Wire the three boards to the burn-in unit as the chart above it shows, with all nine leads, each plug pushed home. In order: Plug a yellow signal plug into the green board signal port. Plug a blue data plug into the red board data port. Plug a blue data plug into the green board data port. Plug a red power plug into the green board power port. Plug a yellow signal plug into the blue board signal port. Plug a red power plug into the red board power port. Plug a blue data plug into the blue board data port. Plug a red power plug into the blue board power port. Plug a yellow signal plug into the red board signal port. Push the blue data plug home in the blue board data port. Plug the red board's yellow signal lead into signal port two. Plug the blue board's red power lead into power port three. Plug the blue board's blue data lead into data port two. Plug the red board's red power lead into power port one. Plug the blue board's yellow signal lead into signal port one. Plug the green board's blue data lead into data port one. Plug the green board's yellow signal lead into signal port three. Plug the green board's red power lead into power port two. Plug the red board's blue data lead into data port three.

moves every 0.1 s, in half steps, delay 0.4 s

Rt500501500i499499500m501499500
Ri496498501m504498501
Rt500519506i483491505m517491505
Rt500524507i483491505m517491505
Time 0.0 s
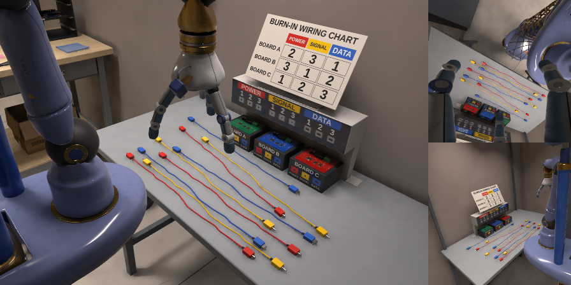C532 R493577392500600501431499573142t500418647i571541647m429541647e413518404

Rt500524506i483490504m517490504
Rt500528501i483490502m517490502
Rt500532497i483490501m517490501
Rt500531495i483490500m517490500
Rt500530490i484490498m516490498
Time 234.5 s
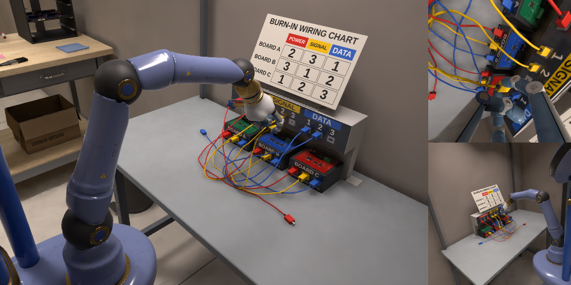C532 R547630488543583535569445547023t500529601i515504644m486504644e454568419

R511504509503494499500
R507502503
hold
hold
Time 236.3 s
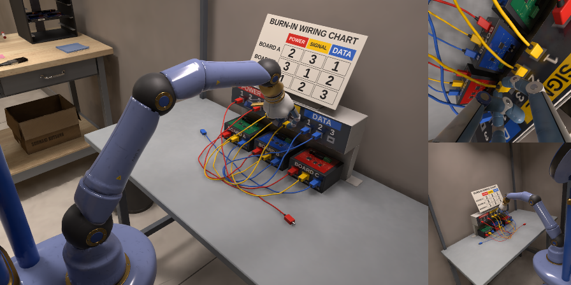C532 R558632497536584540561446558023t500529601i515504644m486503644e468577427

R518502519
R517504516
hold
R509504508
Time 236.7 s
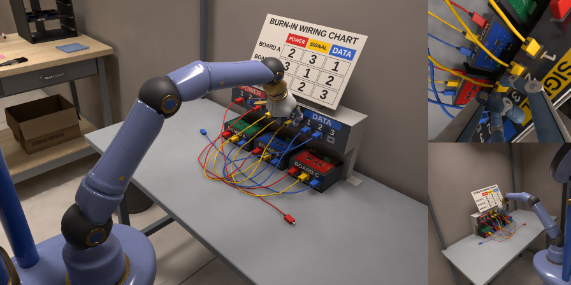C532 R561632500536584540562446558022t500529601i514500643m486499642e472580429

hold
hold
R500502500
R493502495
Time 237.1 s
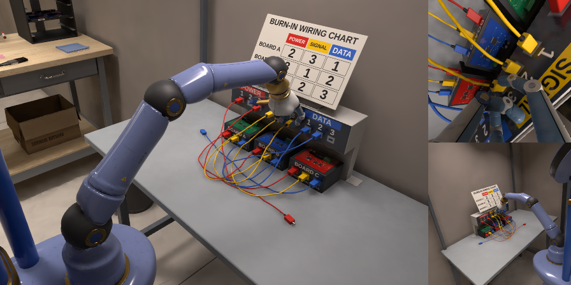C532 R563631501536584540562446558022t500528602i514497642m486496641e474582431

R492502492
R492500492
R493500495
hold
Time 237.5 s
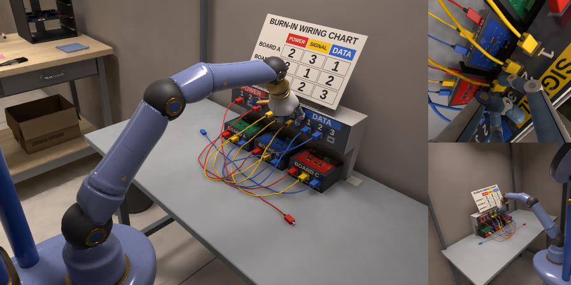C532 R563632501536584540561446558022t500529601i514498642m486498642e473581431

hold
hold
Rt500499498i507504499m493504499
hold
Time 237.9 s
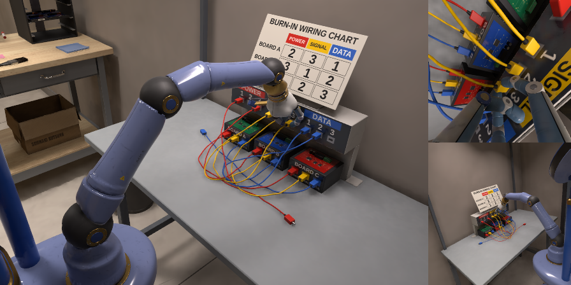C532 R561632500536584540561446558023t500528602i514504644m486504644e471579429

Rm493504499
Rt500500501i507505501m493505501
Ri502503502m498504502
Rt500501502i499502503m501503503
Rm503501503
Rt500500501i498501501
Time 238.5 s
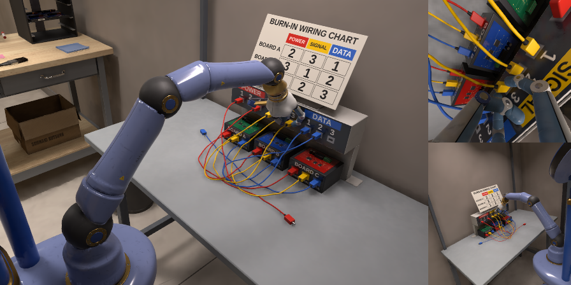C532 R561632500536584540561446558032t500528600i520508643m479508643e471579429

hold
Rm501500500
hold
hold
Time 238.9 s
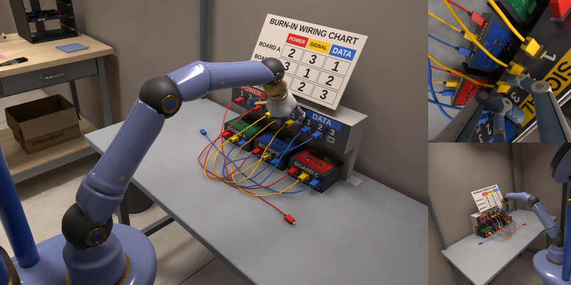C532 R561632500536584540561446558035t500529602i521511646m479511646e471579429

R495492496
R490482489
R476468479500506500500
R465458470500516500500
R458458467499528502500
R458466467499534502500
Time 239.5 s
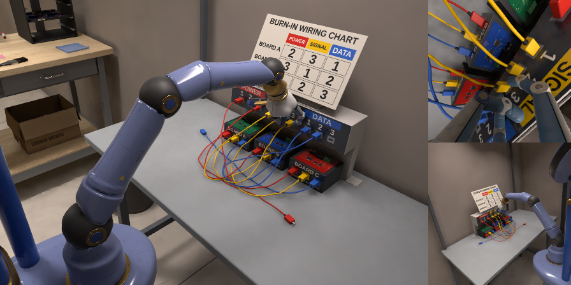C532 R560631499536584540561446558034t500528602i520512646m480511646e470578428

R463476464497538501500
R469482461497540501500
R481494459497538501500
R489506454497538501500
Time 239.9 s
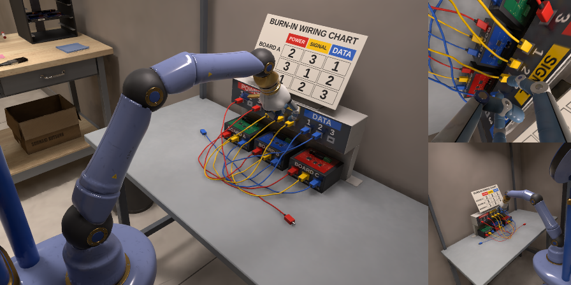C532 R553623493541584535569446548034t500528602i520512646m480511646e459571424

R497516451499540502500
R501522448499540502500
R505524448497538501500
R505524448498538499500
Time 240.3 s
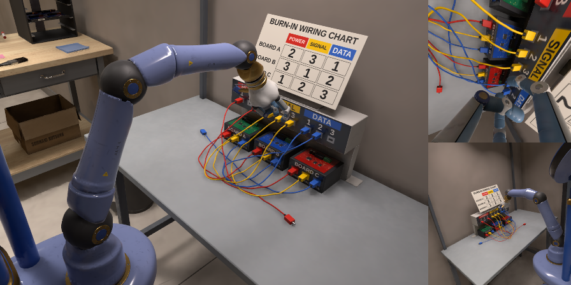C532 R548620484549585521580447528034t500528602i520512646m480511646e451568422

R505524448498538499500
R505524448497538501500
R507526449497540501500
R507530449497540501500
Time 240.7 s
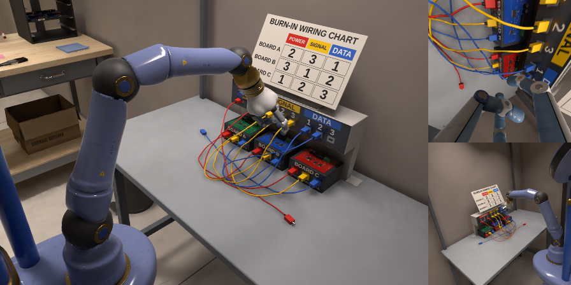C532 R548624474552585508585447507034t500528602i520512646m480511646e449567422

R505532452500538500500
R506536457500538500500
R507540459497538501500
R507544464497538501500
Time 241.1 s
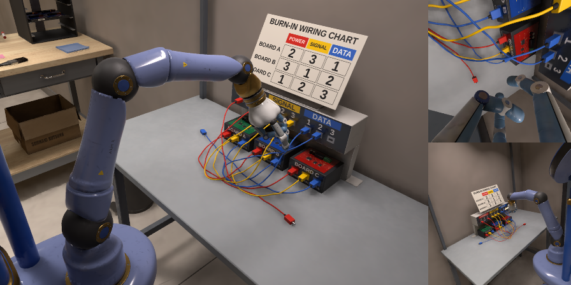C532 R550631460552585490583447480034t500528602i520512646m480511646e450568424

R506546466498538499500
R505550467500538500500
R506552470500538500500
R506552470497538501500
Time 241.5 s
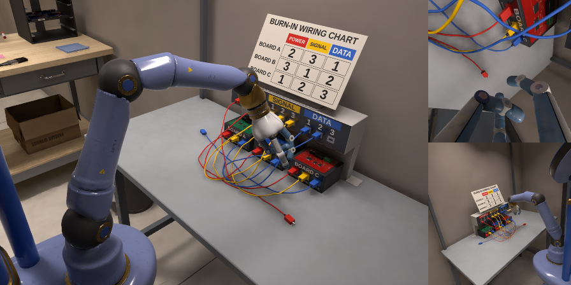C532 R551639451546585475574448458034t500528602i520512646m480511646e452570429

R506550470497536501500
R507546473500534500500
R505536478500526500500
R504526485500518500500
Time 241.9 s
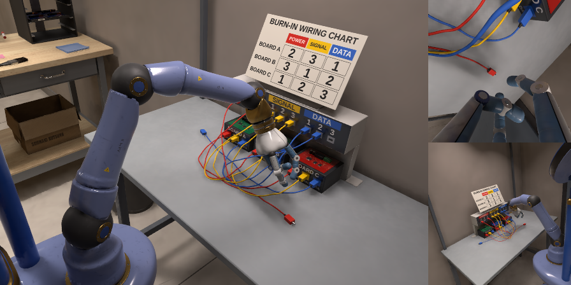C532 R552648444539585464561448441034t500528602i520512646m480511646e456574434

R502518490500512500500
R501510492500508500500
R500504496500504500500
R501502498500502500500
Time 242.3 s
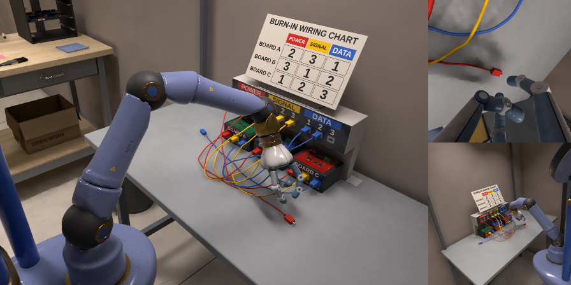C532 R553659438528585455544447428034t500528602i520512646m480511646e463581440

hold
hold
hold
R500514500500496500500
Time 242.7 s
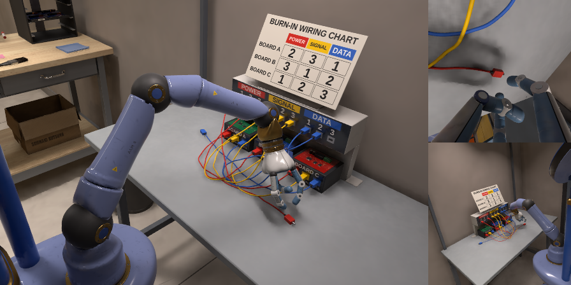C532 R553661437525585453540447425034t500528602i520512646m480511646e464582441

R501530498500494500500
R501542498500494500500
R501546498500494500500
R501536498
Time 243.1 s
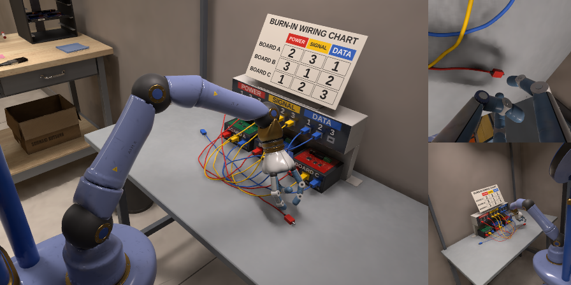C532 R553662437526585454541447426034t500528602i520512646m480511646e464582441

R501522498
R500510500
hold
hold
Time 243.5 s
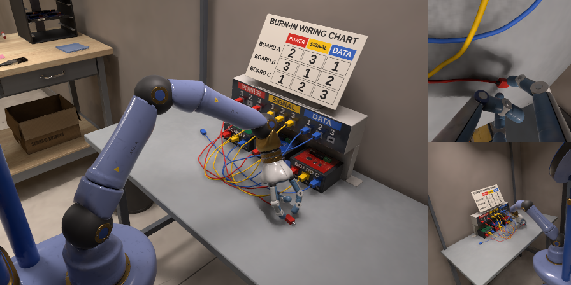C532 R553670436527585454544447427034t500528602i520512646m480511646e465584443

hold
Ri493496500m508496500
Ri486492493m514492493
Ri486492493m514492493
Ri486492492m514492492
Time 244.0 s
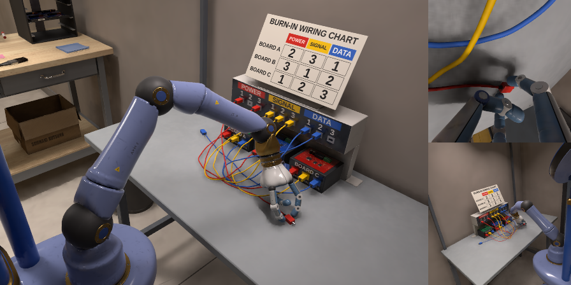C532 R553672436527585454544447427034t500528602i520512646m480511646e466585443

Ri484495492m515495492
Ri484497492m516497492
Ri484499492
R500500500
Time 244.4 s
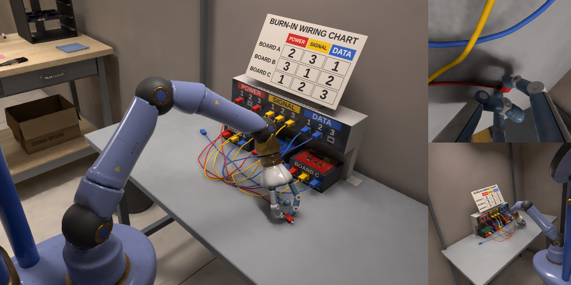C532 R553672436527585454544447427023t500528602i515505644m486505644e466585443

Rt500500499
hold
hold
R499492502
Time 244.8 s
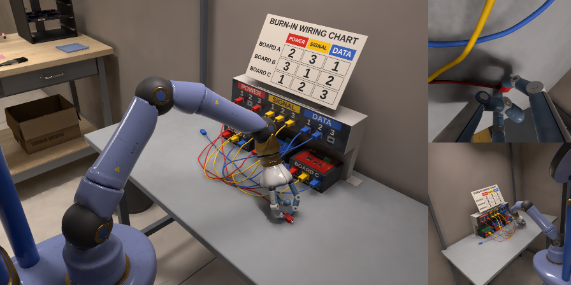C532 R553672436527585454544447427023t500528602i514504644m486504644e466585443

R493482501
R468472499502500501500
R440470494504500502500
R416476488504500502500
R400484483505500504500
